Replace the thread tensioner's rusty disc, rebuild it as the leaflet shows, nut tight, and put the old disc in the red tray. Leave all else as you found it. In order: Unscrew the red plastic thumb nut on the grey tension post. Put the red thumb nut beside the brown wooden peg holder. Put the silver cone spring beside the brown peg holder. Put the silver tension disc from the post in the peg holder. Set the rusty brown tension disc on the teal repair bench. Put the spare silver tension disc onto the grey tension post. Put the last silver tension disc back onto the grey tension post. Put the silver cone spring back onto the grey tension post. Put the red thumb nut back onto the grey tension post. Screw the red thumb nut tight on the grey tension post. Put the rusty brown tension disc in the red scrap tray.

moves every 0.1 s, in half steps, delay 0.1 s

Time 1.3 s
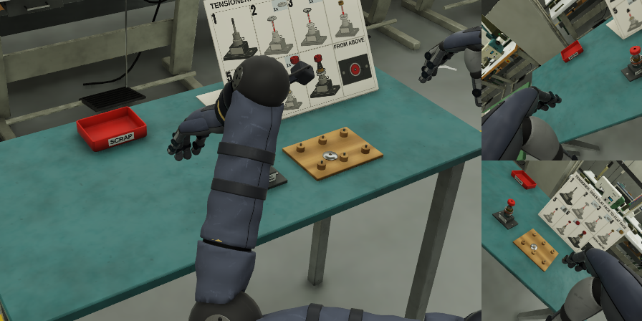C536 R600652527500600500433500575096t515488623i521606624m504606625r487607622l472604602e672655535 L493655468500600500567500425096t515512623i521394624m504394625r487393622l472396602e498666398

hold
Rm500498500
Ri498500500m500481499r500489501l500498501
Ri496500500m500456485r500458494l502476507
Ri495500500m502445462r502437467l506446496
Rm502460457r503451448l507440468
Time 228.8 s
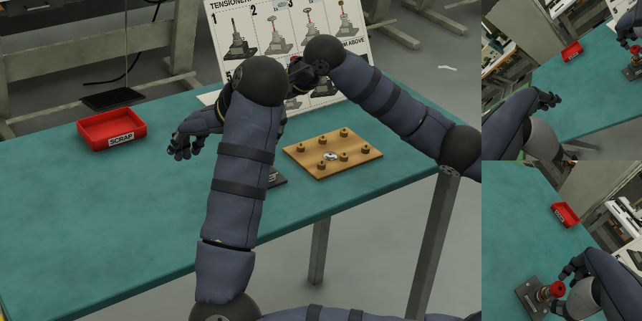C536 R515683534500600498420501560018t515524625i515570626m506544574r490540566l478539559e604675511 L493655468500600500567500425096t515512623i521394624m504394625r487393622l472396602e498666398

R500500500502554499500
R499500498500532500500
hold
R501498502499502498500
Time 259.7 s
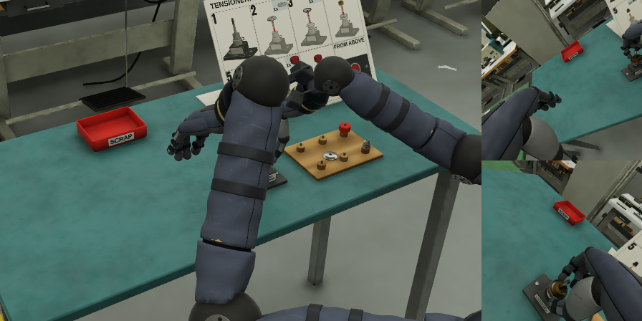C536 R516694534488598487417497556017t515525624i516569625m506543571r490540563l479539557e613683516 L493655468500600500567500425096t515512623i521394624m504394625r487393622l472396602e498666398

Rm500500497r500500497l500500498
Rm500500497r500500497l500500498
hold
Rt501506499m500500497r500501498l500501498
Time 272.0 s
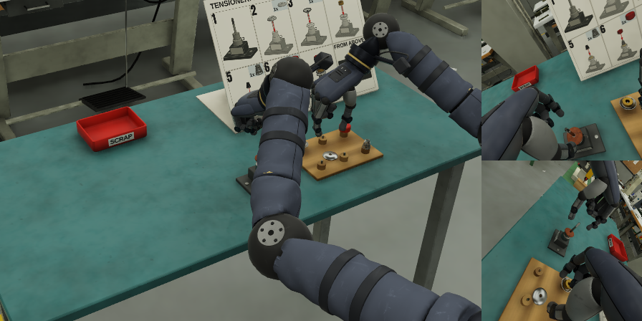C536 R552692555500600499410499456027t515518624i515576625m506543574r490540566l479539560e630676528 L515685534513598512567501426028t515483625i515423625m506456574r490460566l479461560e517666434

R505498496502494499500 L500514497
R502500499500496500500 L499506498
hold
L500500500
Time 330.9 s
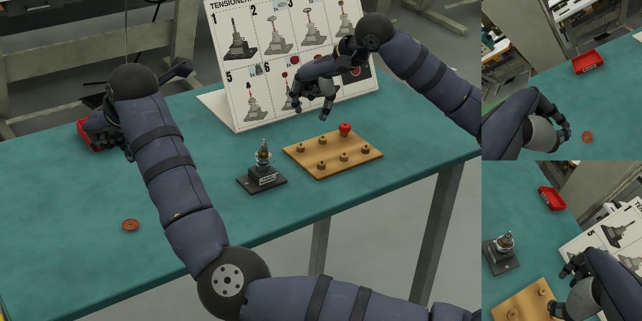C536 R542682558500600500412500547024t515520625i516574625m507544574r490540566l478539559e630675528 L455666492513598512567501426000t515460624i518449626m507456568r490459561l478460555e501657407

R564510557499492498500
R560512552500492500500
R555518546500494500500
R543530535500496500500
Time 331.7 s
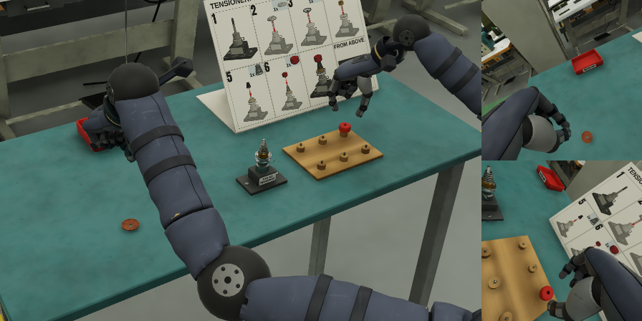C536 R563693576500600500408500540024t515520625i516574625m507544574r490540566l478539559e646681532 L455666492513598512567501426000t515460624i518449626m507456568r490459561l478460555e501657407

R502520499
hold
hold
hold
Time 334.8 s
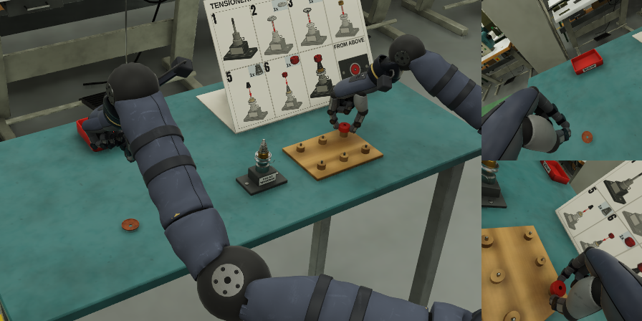C536 R563703576500600500408500540011t515528624i515565626m507544568r490540560l479540555e648686530 L455666492513598512567501426000t515460624i518449626m507456568r490459561l478460555e501657407

Rm500500497r500501499l500501499
R500496500
R500490500
R500482500r500501499l500501499
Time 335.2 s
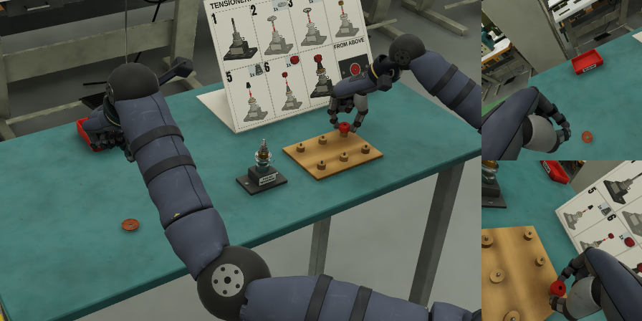C536 R563703576500600500408500540011t515528624i515565626m507544564r490541559l478541553e648686530 L455666492513598512567501426000t515460624i518449626m507456568r490459561l478460555e501657407

R500474500
R500464500
R499458498
R497452497
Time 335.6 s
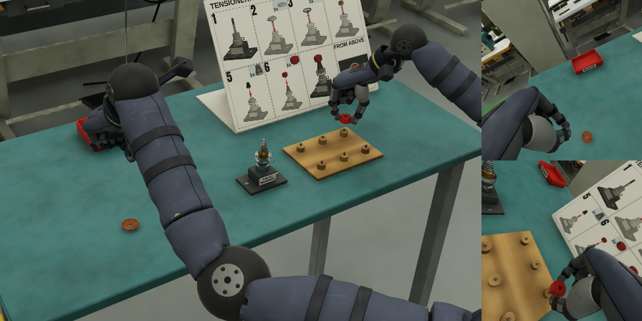C536 R563696576500600500408500540011t515528624i515565626m507544564r490541558l478541552e647683531 L455666492513598512567501426000t515460624i518449626m507456568r490459561l478460555e501657407

R494448492
R485448484e485468504
R473450476
R462458466
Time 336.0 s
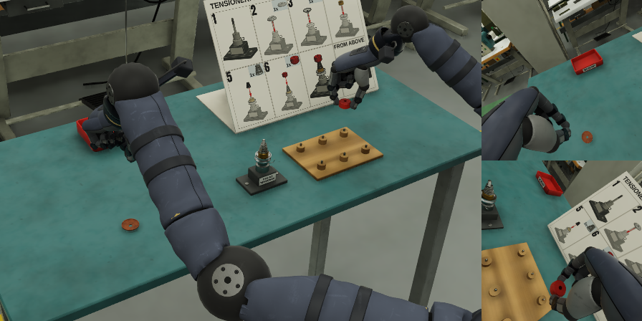C536 R560685573500600500408500540011t515528624i515565626m507544564r490541558l478541552e644677532 L455666492513598512567501426000t515460624i518449626m507456568r490459561l478460555e501657407

R453468458
R447480453
R444488450
R443490448
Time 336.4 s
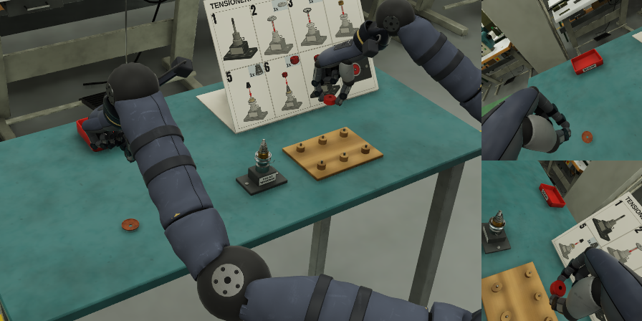C536 R550679564500600500408500540011t515528624i515565626m507544564r490541558l478541552e636673531 L455666492513598512567501426000t515460624i518449626m507456568r490459561l478460555e501657407

R445492447
R445494447
R444494450
R445494451
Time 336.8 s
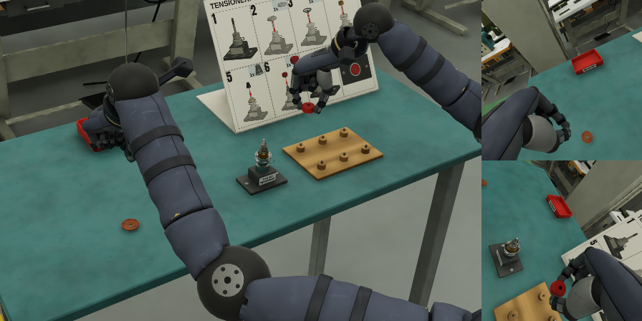C536 R537678553500600500408500540011t515528624i515565626m507544564r490541558l478541552e626671527 L455666492513598512567501426000t515460624i518449626m507456568r490459561l478460555e501657407

R448494452
R450492453
R451492458
R455494460
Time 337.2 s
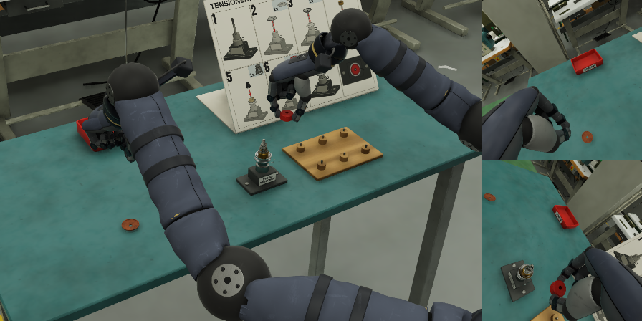C536 R525676542500600500408500540011t515528624i515565626m507544564r490541558l478541552e616668522 L455666492513598512567501426000t515460624i518449626m507456568r490459561l478460555e501657407

R460496463
R466502468
R474510474
R486518486
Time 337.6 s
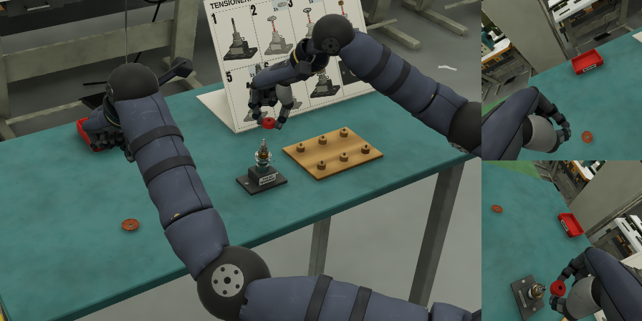C536 R517676535500600500408500540011t515528624i515565626m507544564r490541558l478541552e609666517 L455666492513598512567501426000t515460624i518449626m507456568r490459561l478460555e501657407

R495524494
R499522498
R500514500
hold
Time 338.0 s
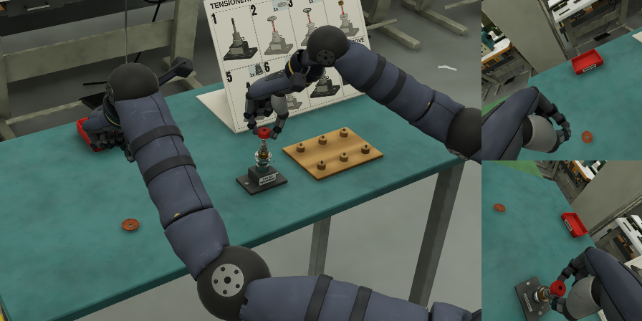C536 R516681533500600500408500540011t516528624i515565626m507544564r490541558l478541552e608669515 L455666492513598512567501426000t515460624i518449626m507456568r490459561l478460555e501657407

hold
hold
R501500502
hold
R500502503
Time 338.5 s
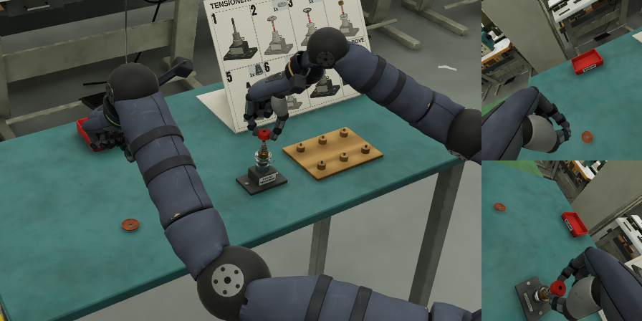C536 R516681534500600500408500540011t516528624i515565626m507544564r490541558l478541552e608669516 L455666492513598512567501426000t515460624i518449626m507456568r490459561l478460555e501657407

hold
R500502500
R500504500 Lt500498499
hold
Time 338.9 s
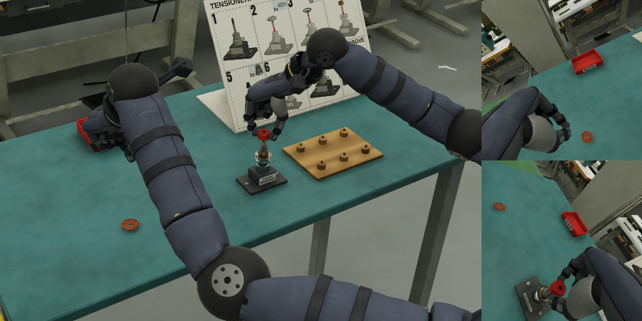C536 R515682534500600500408500540011t516528624i515565626m507544564r490541558l478541552e608669516 L455666492513598512567501426000t515460624i518449626m507456568r490459561l478460555e501657407

R501502502 Lt500497499
R503502500
R502502499
R500502500
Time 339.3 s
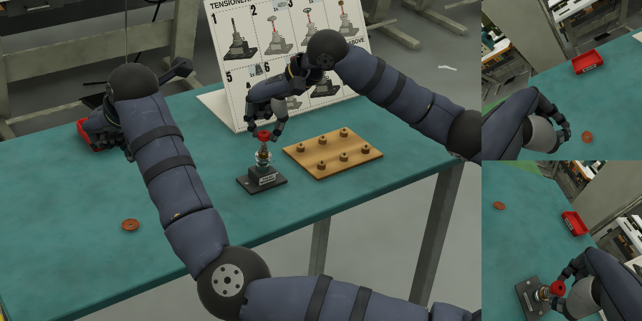C536 R516682534500600500408500540011t516528624i515565626m507544564r490541558l478541552e609670516 L455666492513598512567501426000t515460624i518449625m507456568r490459561l478460555e501657407

R500504500
hold
R500502500
hold
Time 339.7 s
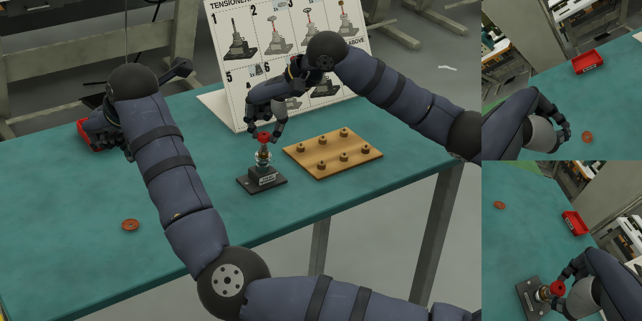C536 R515683534500600500408500540011t516528624i515565626m507544564r490541558l478541552e609670516 L455666492513598512567501426000t515460624i518449625m507456568r490459561l478460555e501657407

R501502502
R501504502
R500504500
R500504500e505498503
hold
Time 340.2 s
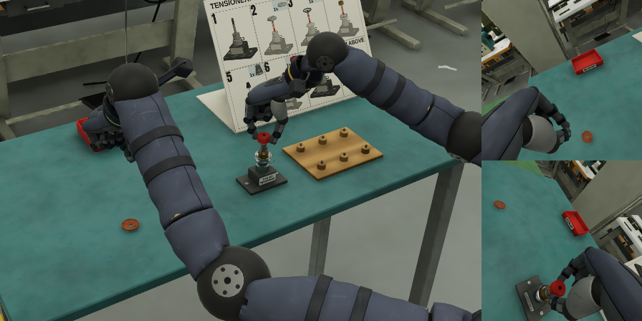C536 R515683534500600500408500540011t516528624i516564626m507544564r490541558l478541552e609671516 L455666492513598512567501426000t515460624i518449625m507456568r490459561l478460555e501657407

R501500502
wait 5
Rt500505499i500495499m500500501r500500501l500500501 Lt500496499
Rt500497500i500503500m500500502r500500502 Li500504499
Rt499495500i501505500m500500503r500499503l500499502
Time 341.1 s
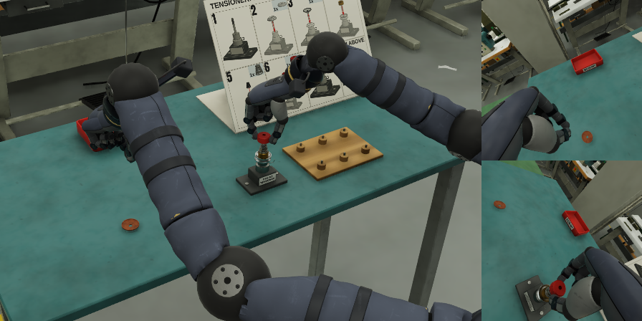C536 R516683534500600500408500540011t516528624i515565626m507544564r490541558l478541552e609670516 L455666492513598512567501426000t515460624i518449625m507456568r490459561l478460555e501657407

Rt494497500i506503500m500500503
Rt488501500i511499500r500500502l501500502 Lt501496499
Rt485506500i514494500m500500502r500500502 Lt501495499
Rt489508500i511493500m500500502l500500502 Li501505498
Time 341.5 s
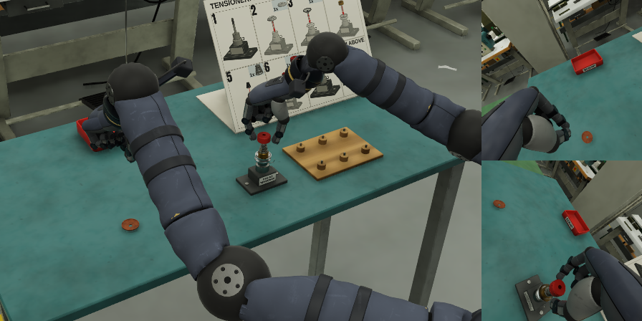C536 R516684534500600500408500540017t510525625i522568626m507544568r490541561l478541554e609670516 L455666492513598512567501426000t515461624i517449625m507456568r490459561l478460555e501657407

Rt496508500i504493500 Li500505498
Rt503509500i497492499m500500501r500500501
Rt507509499i494490498m500500501
Rt508505500i495493498r500500501
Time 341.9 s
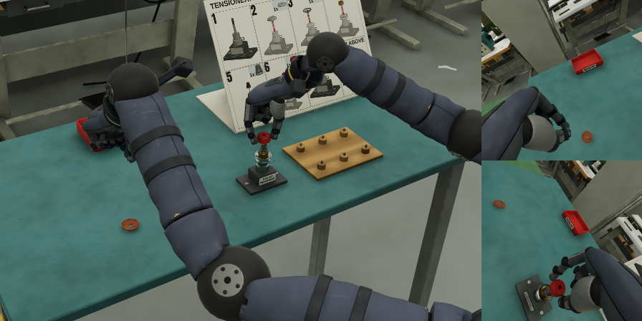C536 R516684534500600500408500540003t501534625i531560626m507544570r491541563l478541556e609670516 L455666492513598512567501426000t515460624i517449625m507456568r490459561l478460555e501657407

hold
Rt508503500i495495498l501500501
Rt509503499i494495498m500500501
Rt510504498i493495497
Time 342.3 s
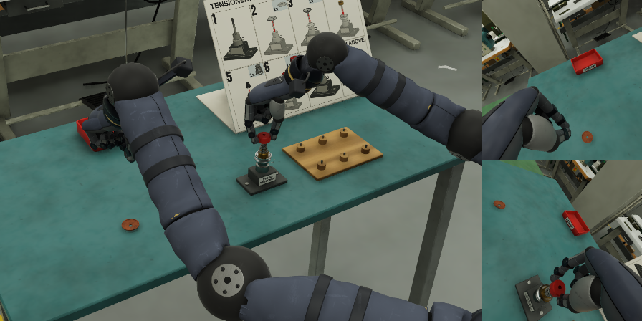C536 R516684534500600500408500540003t503534625i528560626m507544570r491541563l478541557e609670516 L455666492513598512567501426000t515460624i517449625m507456568r490459561l478460555e501657407

Rt511505498i493494497r500500501
Rt511506498i493494498
Rt510507498i494493498
Rt508508498
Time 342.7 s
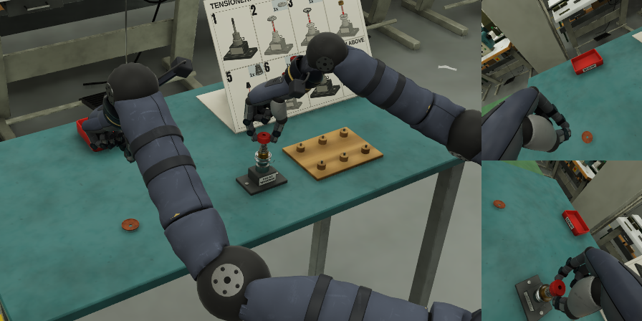C536 R516684534500600500408500540010t511529625i520564626m507544571r491541564l479541557e609670516 L455666492513598512567501426000t515460624i517449625m507456568r490459561l478460555e501657407

Rt504499500i498500500
Rt502497500i499503500
Rt502496500i499505500
Rt497497500i502503500
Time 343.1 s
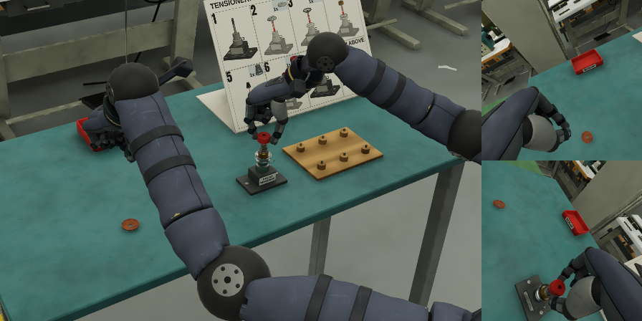C536 R516684534500600500408500540013t517527625i515566626m507544571r491541564l479541557e609670516 L455666492513598512567501426000t515460624i517449625m507456568r490459561l478460555e501657407

Rt490499500i509501500
Rt484504500i514496500
Rt485507499i515493499
Rt492508499i508492499
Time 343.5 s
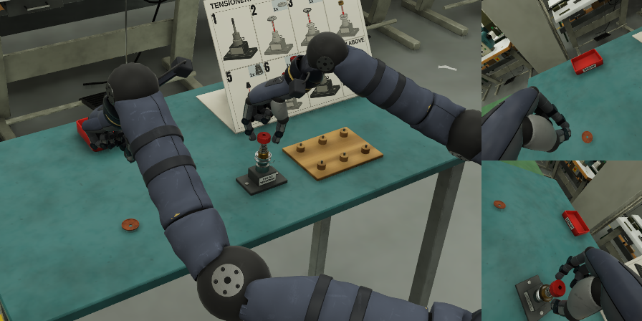C536 R516684534500600500408500540016t507525625i524568626m507544571r491541564l479541557e609670516 L455666492513598512567501426000t515460624i517449625m507456568r490459561l478460555e501657407

Rt501509499i500492499
Rt506510500i495491499
Rt507509499i494491498
Rt507505500i495494498
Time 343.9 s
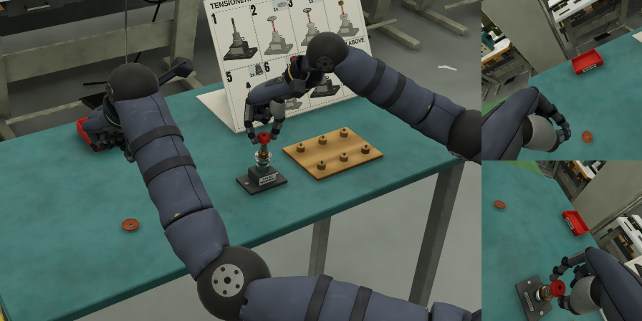C536 R516684534500600500408500540002t502534624i530559626m507544571r491541564l479541557e609670516 L455666492513598512567501426000t515460624i517449625m507456568r490459561l478460555e501657407

Rt507504499i495495498
Rt509503499i495495498
Rt510504499i494495498
Rt510505499i493495498
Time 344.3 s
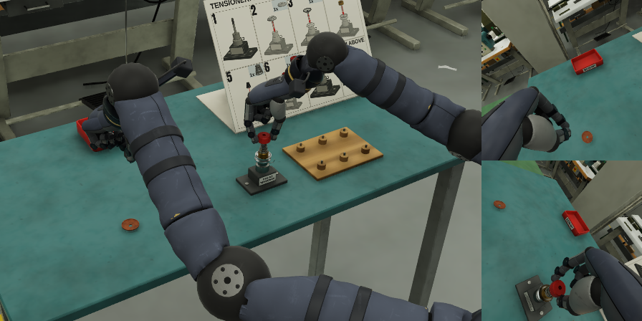C536 R516684534500600500408500540005t504533624i527560626m507544571r491541564l479541557e609670516 L455666492513598512567501426000t515460624i517449625m507456568r490459561l478460555e501657407

Rt511506498i493494497
Rt511507498i494493498
Rt509508498i495492498
Rt507509498
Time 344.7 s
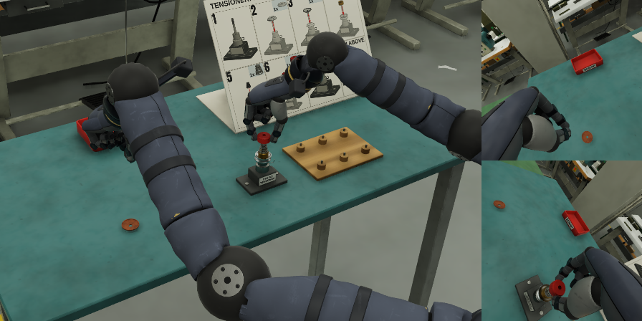C536 R516684534500600500408500540011t513529625i518564626m507544571r491541564l479541557e609670516 L455666492513598512567501426000t515460624i517449625m507456568r490459561l478460555e501657407

Rt502498500i498502500
Rt501495500i499505500
Rt499495499i501504499
Rt493498499i506502499
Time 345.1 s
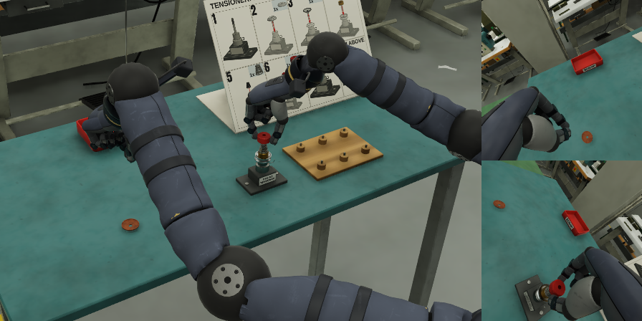C536 R516684534500600500408500540014t517526625i515567626m507544571r491541564l479541557e609670516 L455666492513598512567501426000t515460624i517449625m507456568r490459561l478460555e501657407

Rt486502500i513498500
Rt484507500i515494500
Rt489508500i511492500
Rt497509500i503492500
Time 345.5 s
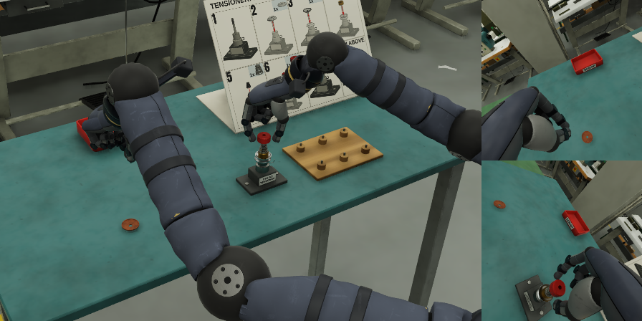C536 R516684534500600500408500540014t504526625i527566626m507544571r491541564l479541557e609670516 L455666492513598512567501426000t515460624i517449625m507456568r490459561l478460555e501657407

Rt504509500i496491499
Rt507509499i494491498
Rt507505500i495494498
Rt508504500
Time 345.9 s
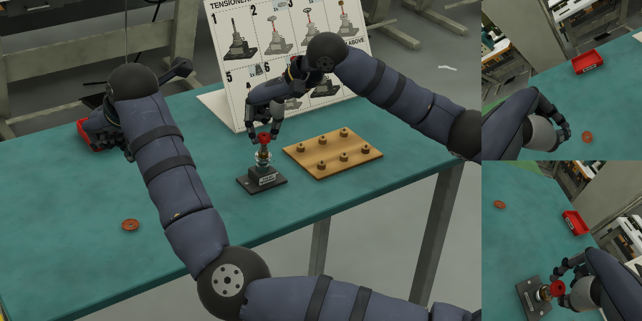C536 R516684534500600500408500540002t501535625i529559626m507544571r491541564l479541557e609670516 L455666492513598512567501426000t515460624i517449625m507456568r490459561l478460555e501657407

Rt508503499i495495498
Rt509504499i494495498
Rt510504498i493495497
Rt511505498i493494497
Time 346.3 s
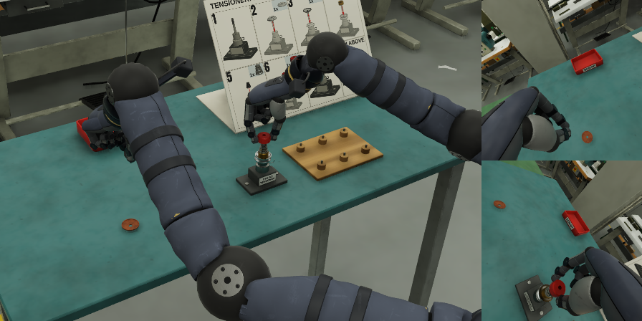C536 R516684534500600500408500540006t505532625i526561626m507544571r491541564l479541557e609670516 L455666492513598512567501426000t515460624i517449625m507456568r490459561l478460555e501657407

Rt511506498i494494498
Rt510508498i495493498
Ri497492498
Rt503499500i497501500
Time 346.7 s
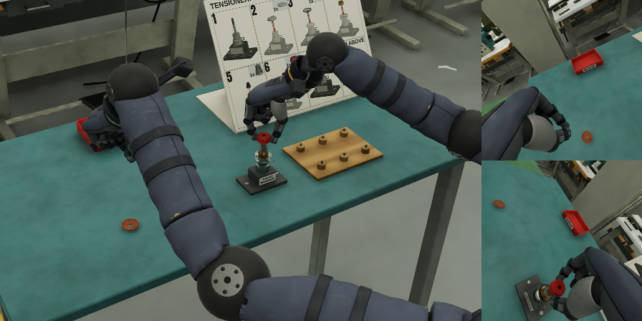C536 R516684534500600500408500540011t514528625i517564626m507544571r491541564l479541557e609670516 L455666492513598512567501426000t515460624i517449625m507456568r490459561l478460555e501657407

Rt502496500i498504500
Rt501495500i499504500
Rt496497500i504503500
Rt489501500i511500500
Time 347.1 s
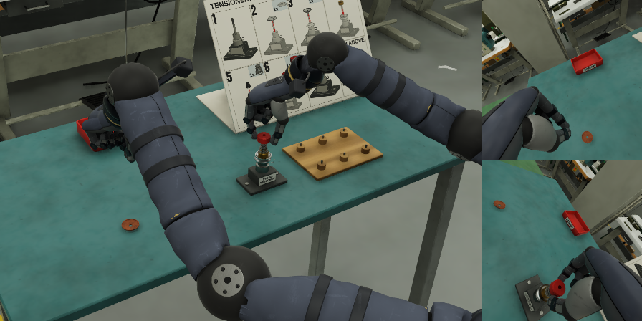C536 R516684534500600500408500540016t517525625i515568626m507544571r491541564l479541557e609670516 L455666492513598512567501426000t515460624i517449625m507456568r490459561l478460555e501657407

Rt484505500i515495500
Rt486508500i513493500
Rt494508499i506492499
Rt502509499i498492498
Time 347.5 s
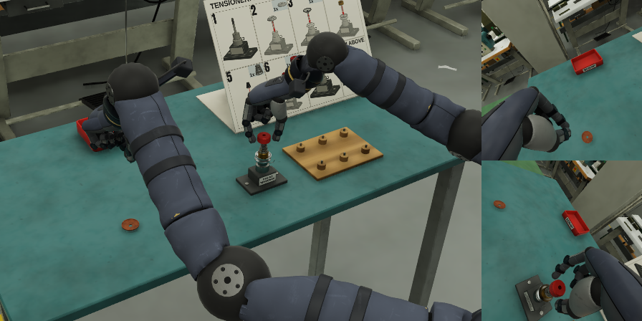C536 R516684534500600500408500540012t501528625i530564626m507544571r491541564l479541557e609670516 L455666492513598512567501426000t515460624i517449625m507456568r490459561l478460555e501657407

Rt507510499i495491498
Rt508505500i495493499
Ri496494499
Rt507503499i495495498
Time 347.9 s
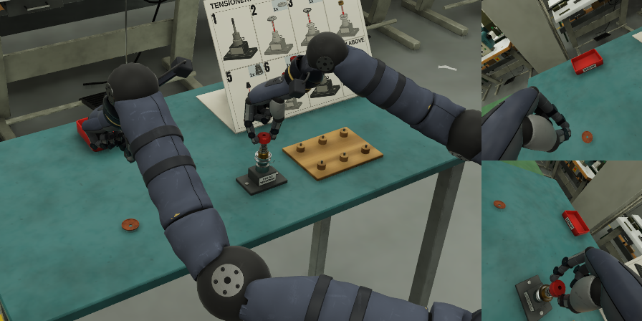C536 R516684534500600500408500540001t502535624i529559626m507544571r491541564l479541557e609670516 L455666492513598512567501426000t515460624i517449625m507456568r490459561l478460555e501657407

Rt508503499i494495498
Rt509503499i493495498
Rt510504499i493495498
Rt511506498i494494497
